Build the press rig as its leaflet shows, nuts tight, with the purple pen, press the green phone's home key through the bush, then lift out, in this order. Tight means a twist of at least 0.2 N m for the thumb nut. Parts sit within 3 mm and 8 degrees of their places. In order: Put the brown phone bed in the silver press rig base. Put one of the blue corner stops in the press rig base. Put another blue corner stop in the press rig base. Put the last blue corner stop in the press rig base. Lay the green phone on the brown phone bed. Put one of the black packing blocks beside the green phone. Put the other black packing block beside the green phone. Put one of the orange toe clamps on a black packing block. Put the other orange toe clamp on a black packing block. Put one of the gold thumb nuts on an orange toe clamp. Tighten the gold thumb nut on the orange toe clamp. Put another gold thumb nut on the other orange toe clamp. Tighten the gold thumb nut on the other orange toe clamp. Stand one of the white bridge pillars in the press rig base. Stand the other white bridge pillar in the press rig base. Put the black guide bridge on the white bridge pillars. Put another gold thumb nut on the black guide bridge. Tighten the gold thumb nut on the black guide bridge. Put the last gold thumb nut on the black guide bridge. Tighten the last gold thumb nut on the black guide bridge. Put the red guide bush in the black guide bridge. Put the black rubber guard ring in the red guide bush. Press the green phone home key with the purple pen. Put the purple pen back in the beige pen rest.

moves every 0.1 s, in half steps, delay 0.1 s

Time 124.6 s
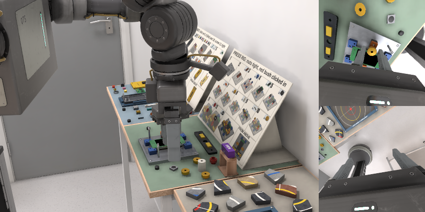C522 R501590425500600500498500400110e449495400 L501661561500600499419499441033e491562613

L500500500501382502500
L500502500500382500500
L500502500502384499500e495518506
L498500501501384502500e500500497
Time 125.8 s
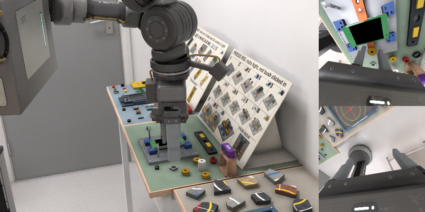C522 R501590425500600500498500400110e449495400 L501661561500600499599500485033e490567615

L498500501500382500500e502496499
L500500500502382499500
L500500500500384500500e498506501
L498500501501384502500e500498500
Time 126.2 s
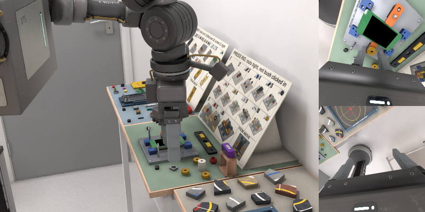C522 R501590425500600500498500400110e449495400 L501661561500600500571500570033e490567615

L501498502500382500500
L500500500500406500500e498506501
L498502501500450500500
L500500500
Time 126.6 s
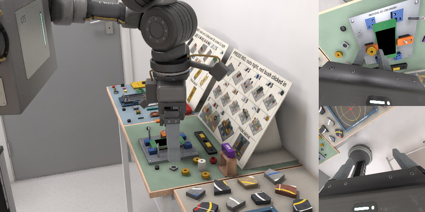C522 R501590425500600500498500400110e449495400 L501661561500600500518500598033e490568615

hold
L500500500500502500466
hold
hold
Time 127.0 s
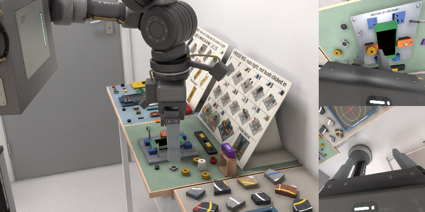C522 R501590425500600500498500400110e449495400 L501661561500600500516500599033e490567615

hold
hold
hold
L500500500500524500500
L500500500500568500500
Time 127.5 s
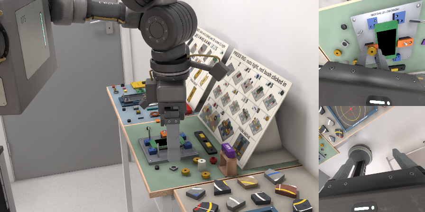C522 R501590425500600500498500400110e449495400 L501661561500600500518500598025e490567615

L500500500500602500500
L500500500500614500500e505480494
L500500500500618500500
L500500500500618500500e506476491
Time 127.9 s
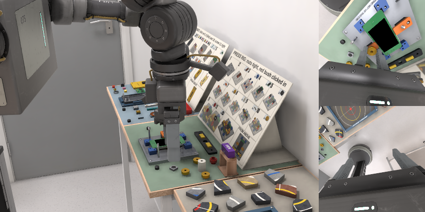C522 R501590425500600500498500400110e449495400 L501661561500600500569500572025e491565614

L500500500500618500500
L500500500500618500500e506474491
L500500500498620501500
L500500500500618500500
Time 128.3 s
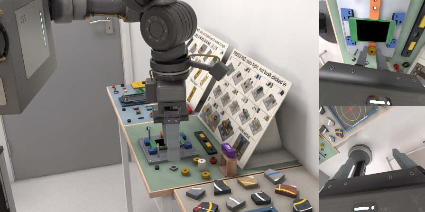C522 R501590425500600500498500400110e449495400 L501661561500600500600500498025e492560612

L500500500500618500500e505474487
L500500500500616500500
L500502500500616500500
L500502500500618500500
